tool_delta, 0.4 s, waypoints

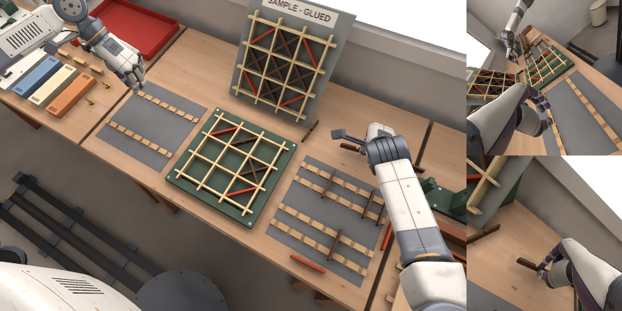R 322 701 361, 3 100 7, 48 -7 87, 0, tips 15 39 124, 17 55 125, 6 43 68, -9 40 61, -20 38 55. L -316 602 529, 0 100 0, -86 0 50, 17, tips 15 -31 124, 24 -62 125, 6 -62 125, -10 -40 66, -21 -39 59. Camera 740, -5 89 45, 100 5 0

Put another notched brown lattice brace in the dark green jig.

R559466465499502486500t501511496i502490496m500500500r500500501l501500500 L500500500500500500501t500501499i500500500m500500500l500500500
